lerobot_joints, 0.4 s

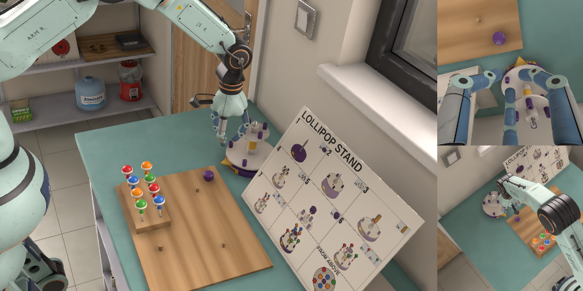R joints 3 44 85 -1 47 -50, 576 -38 133, 0 -2 -100, 68 74 -1, 29, tips 0 -23 147, 20 12 146, -20 11 146. Torso joints 320. Base. Camera 114 -968 911, 34 71 -61, 92 -38 6
{"j1.pos": 3.4, "j2.pos": 44.0, "j3.pos": 84.5, "j4.pos": -0.9, "j5.pos": 47.4, "j6.pos": -50.3, "grip.pos": 21, "thumb_x.pos": 0.0, "thumb_y.pos": -22.6, "thumb_z.pos": 146.7, "index_x.pos": 19.8, "index_y.pos": 11.7, "index_z.pos": 146.2, "middle_x.pos": -19.7, "middle_y.pos": 11.3, "middle_z.pos": 146.5, "t1.pos": 320.1, "forward.pos": 0.0, "left.pos": 0.0, "turn_left.pos": 0.0}

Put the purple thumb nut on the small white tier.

{"j1.pos": 4.7, "j2.pos": 42.1, "j3.pos": 93.1, "j4.pos": -0.1, "j5.pos": 40.5, "j6.pos": -77.3, "grip.pos": 21, "thumb_x.pos": 0.0, "thumb_y.pos": -22.3, "thumb_z.pos": 146.8, "index_x.pos": 19.8, "index_y.pos": 11.8, "index_z.pos": 146.2, "middle_x.pos": -19.8, "middle_y.pos": 11.3, "middle_z.pos": 146.4, "t1.pos": 320.1, "forward.pos": 0.2, "left.pos": -0.1, "turn_left.pos": 0.0}
